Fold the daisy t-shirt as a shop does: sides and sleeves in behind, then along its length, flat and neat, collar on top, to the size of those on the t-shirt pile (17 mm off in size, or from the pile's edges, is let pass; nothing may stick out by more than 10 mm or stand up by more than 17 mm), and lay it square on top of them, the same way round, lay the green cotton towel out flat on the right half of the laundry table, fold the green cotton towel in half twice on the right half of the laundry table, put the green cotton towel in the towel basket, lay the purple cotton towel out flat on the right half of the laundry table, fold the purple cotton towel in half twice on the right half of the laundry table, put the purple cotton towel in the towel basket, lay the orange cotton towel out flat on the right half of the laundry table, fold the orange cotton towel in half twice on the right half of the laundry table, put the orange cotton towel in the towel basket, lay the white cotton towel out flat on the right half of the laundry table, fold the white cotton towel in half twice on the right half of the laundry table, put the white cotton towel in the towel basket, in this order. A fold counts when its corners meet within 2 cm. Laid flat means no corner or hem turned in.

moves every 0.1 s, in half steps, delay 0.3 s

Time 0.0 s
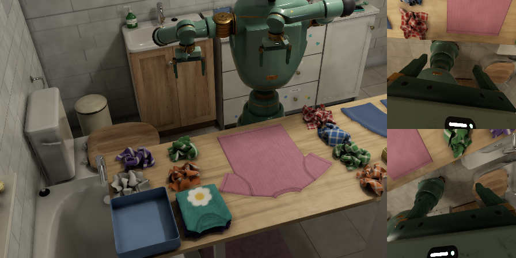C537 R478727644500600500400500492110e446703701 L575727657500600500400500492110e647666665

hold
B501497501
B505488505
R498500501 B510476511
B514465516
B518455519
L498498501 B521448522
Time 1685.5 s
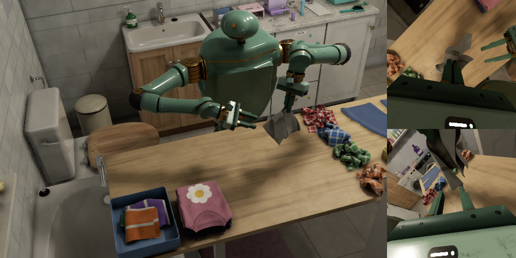C537 R546752583593536492478537410035e424728605 L574732572482596477421500562002e637703628

hold
hold
R500500500
hold
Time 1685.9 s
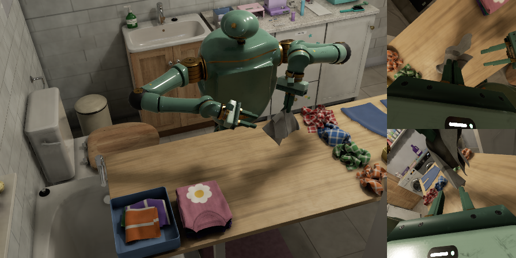C537 R546752584593537492477538411035e425727604 L574732572482596476419500558002e637702628

hold
hold
hold
hold
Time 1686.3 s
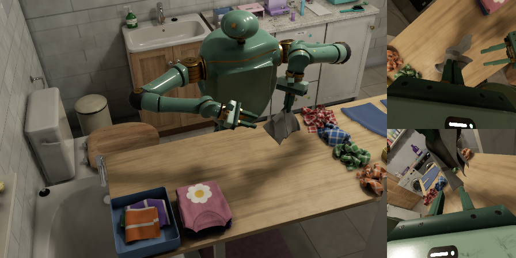C537 R546752584593537492477538410035e425727604 L574732572482596476419500558002e637702628

hold
hold
hold
hold
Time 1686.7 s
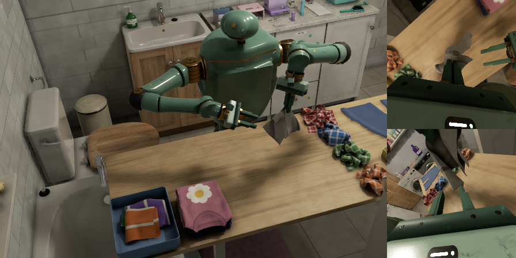C537 R546752584593537492477538410035e425727604 L574732572482596476419500558002e637702628

hold
hold
R503500503494502502505
R505500505488504503500
R507502504483504505500
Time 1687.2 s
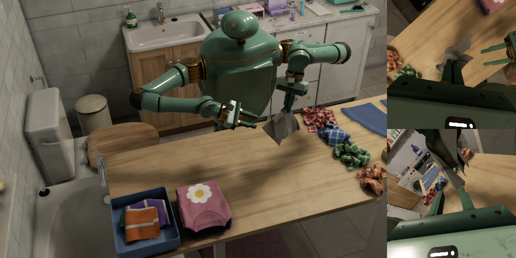C537 R546752584593537492477538410035e425727604 L574732572482596476419500558002e637702628

R509504504476506505500
R510504506474506505500
R510502506474506505500
R512502505472508506500e517518487
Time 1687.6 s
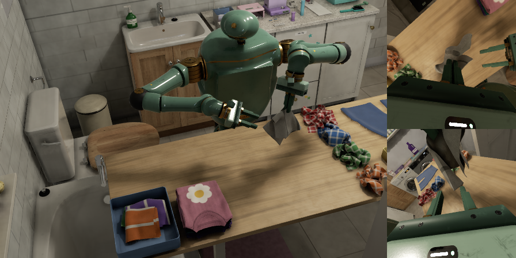C537 R548753584591538484473526407040e426728603 L574732572482596476419500558002e637702628

R512504505474508505500
R516506504480504503500
R519508501484504502500
R520508497
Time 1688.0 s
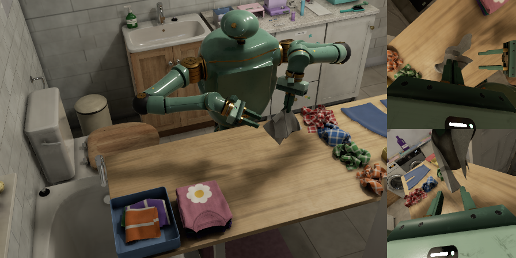C537 R550754585589538474468509406040e429731601 L574732572482596476419500558002e637702628

R522508496
R523508492
R522508490
R517506493
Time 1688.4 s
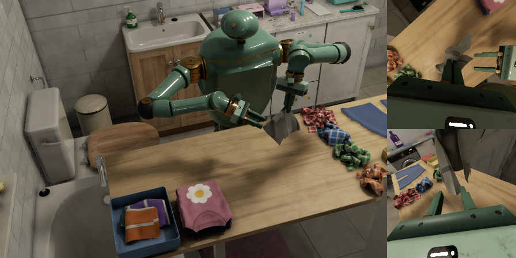C537 R554755585587537468466500406040e433735597 L574732572483596476419500558002e637702628

R512502497
hold
hold
R500500500
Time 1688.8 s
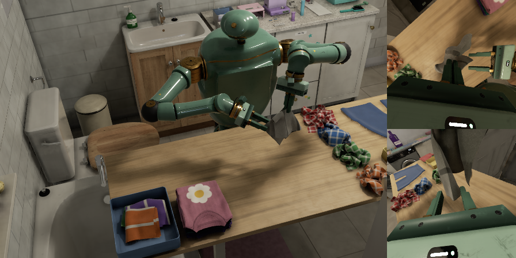C537 R558757583587537468466500406040e438737595 L574732572482596476419500558002e637702628

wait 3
R500498500500500500495
R499500496
R499500498500500500495
hold
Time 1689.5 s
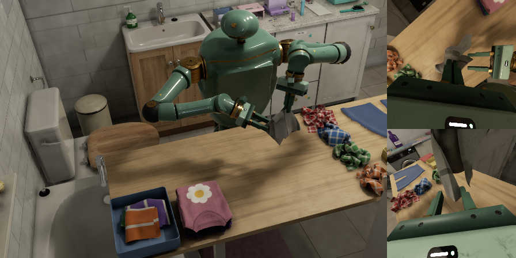C537 R559757583587537468466500406040e439737594 L574732572482596476419500558002e637702628

R501498502500500500495
hold
R500498500500500500495
hold
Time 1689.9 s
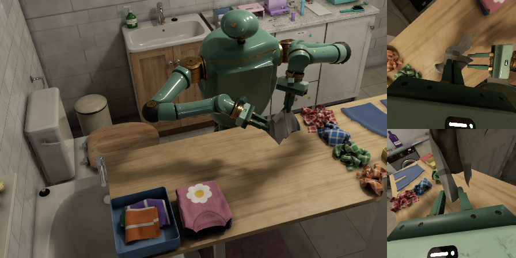C537 R559757582587537468466500406030e439737594 L574732572482596476419500558002e637702628

R501500502500500500495
hold
R501498502500500500495
R498498501
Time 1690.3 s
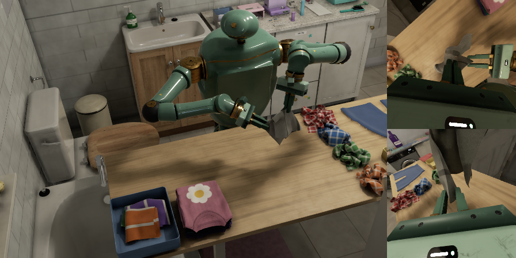C537 R559757582587537468466500406020e439737594 L574732572482596476419500558002e637702628

R498498501498500501497
hold
R501500502500500500497
hold
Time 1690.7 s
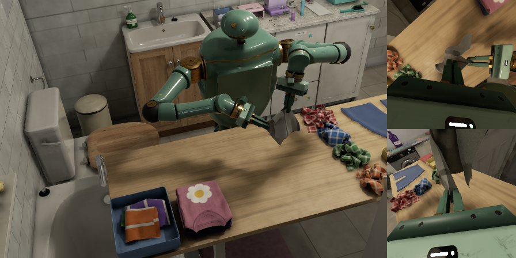C537 R559757582587537468466500406010e439737594 L574732572482596476419500558002e637702628

hold
hold
hold
R500498500500500500505
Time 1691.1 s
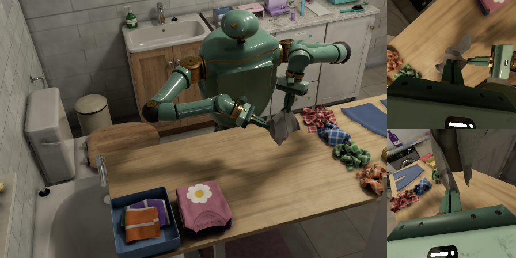C537 R559757582587537468466500406002e439737594 L574732572482596476419500558002e637702628

hold
hold
hold
hold
R504502505503502503500 L504504501502494499500
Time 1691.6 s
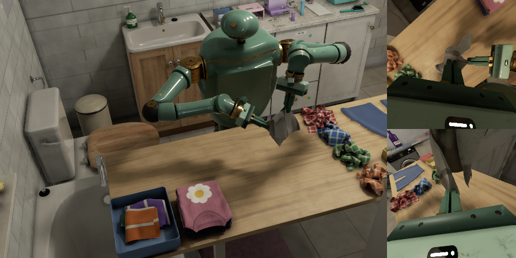C537 R559757582587537468466500406002e439737594 L574732572482596476419500558002e637702628

R507506509507506509500 L511510501502488499500
R510510512510512514500 L516516500504482501500
R513512515513514517500 L520520498506478500500
R513514517516516518500 L520524498508476500500
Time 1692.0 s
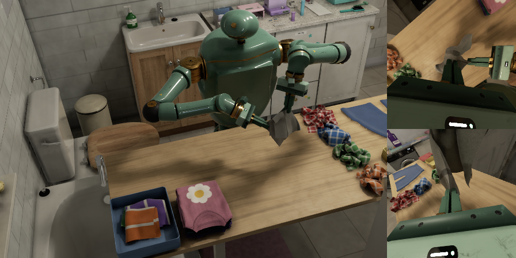C537 R559758582586539468465501406003e439737594 L574733572483596477417499556002e637702628

R513512515516516518500e553466475 L518524499508476500500
R511510516516516518500 L517524501508476500500
R509510516514514519500 L518522503506476500500
R508510521514514519500 L516522504506476498500
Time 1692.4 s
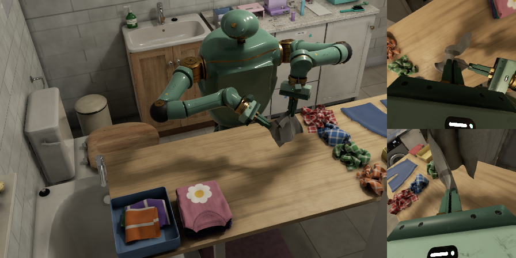C537 R562761585577552464455506411003e448734589 L578738571487597479409497542002e638702629

R506510523516516518500 L513522503506478498500
R504508522516516518500 L509522502508478500500
R503506520516514518500 L507524502508476500500
R502504522516514518500 L503524503506476500500
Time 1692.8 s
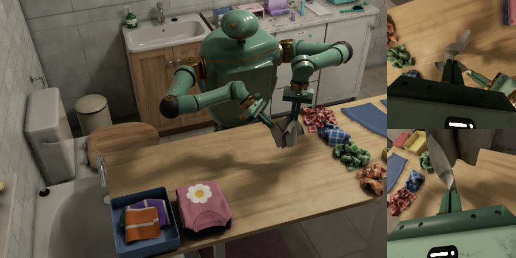C537 R564763590564567462443508418003e462725584 L582744572491598482403496523002e639702630

R500504523516516518500 L501524504506476500500
R496504524514516519500 L499524504508476500500
R494504524513514517500 L499526504508474500500
R495504528515514517500 L498528507508474500500
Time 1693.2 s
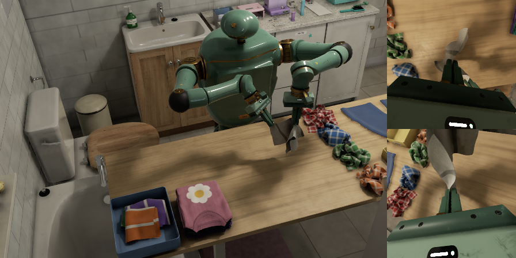C537 R564764593552578464434509425003e469719583 L583749572494599486400495507002e639702629

R495504528515514517500 L498528509508474500500
R496504530513514517500 L497528511508472500500
R495504533513512517500 L494528514508474500500
R493504535515512517500 L492528517508474500500
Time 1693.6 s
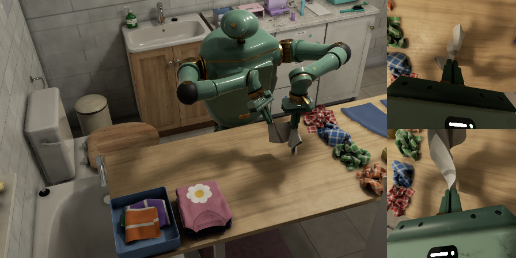C537 R564766599538587468425508434003e478710584 L583755573496600491401495488002e637703628

R492502538515514517500 L495526518508474500500
R490500538515514517500 L495524518508474500500
R490498538513514517500 L495524518506474500500
R492500531510510514500 L496520514506478500500
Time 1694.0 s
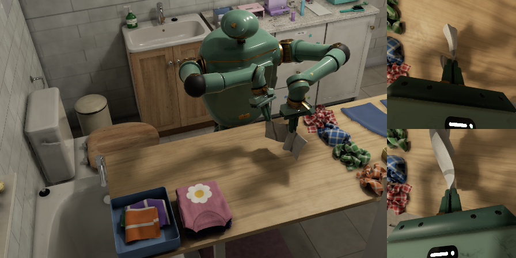C537 R562767606524594475419505442003e486703586 L582761576498600497405497468002e636703627

R494500522507508509500 L496512509504486501500e501508498
R497498513505504505500 L497504505502494499500
hold
hold
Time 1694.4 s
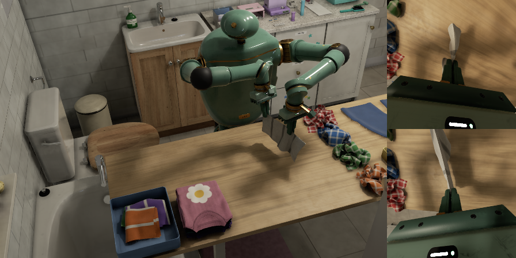C537 R561767613511598481414500450003e492698589 L581766579498600502412499452002e635703627

R499500502
hold
hold
hold
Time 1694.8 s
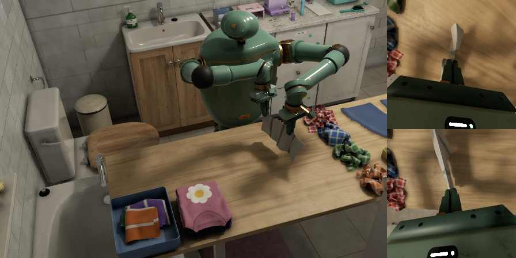C537 R561766614510598483413500451003e493697589 L581766579498600502413500451002e635704626

hold
R499500502
hold
hold
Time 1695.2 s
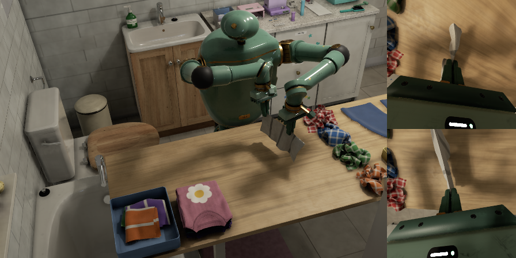C537 R561766614510598483413500451003e493697589 L581766579498600502413500451002e635704626

hold
hold
hold
hold
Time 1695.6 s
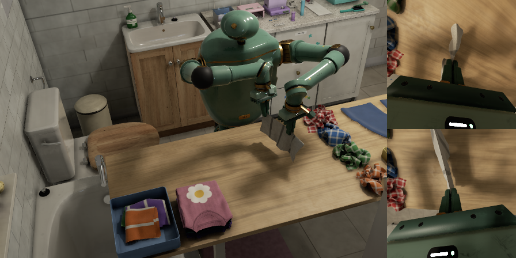C537 R561766614510598483413500451003e493697589 L581766579498600503413500451002e635704626

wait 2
B496500500
B485500500
B471501501
B459501501
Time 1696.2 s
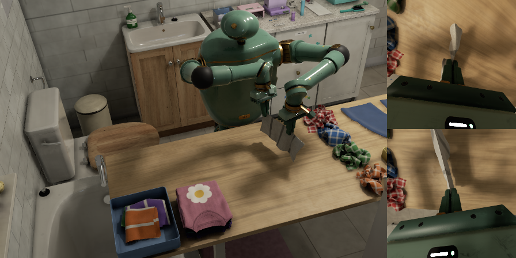C537 R561766614510598483413500451003e493697589 L581766579498600503413500451002e635704626

B449501501
L501498502 B442501501
B439502501
B441502501
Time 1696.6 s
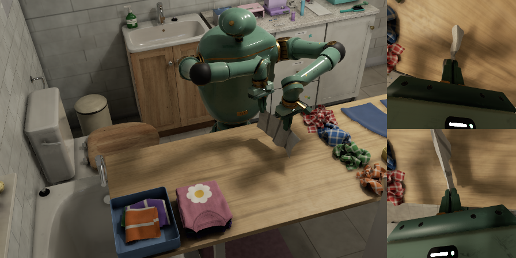C537 R558767624510598483413500451003e491697600 L579766590498600503413500451002e633704637

B447501501
B456501501
B469501500
B484500500
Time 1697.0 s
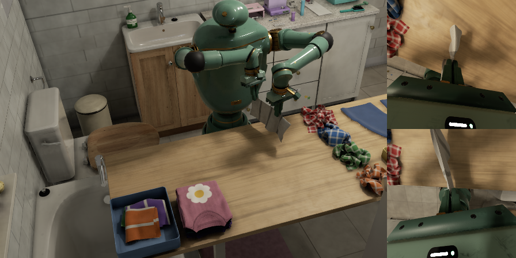C537 R553766649510598483413500450003e486697624 L573766615498600502413499450002e627704662

hold
hold
hold
hold
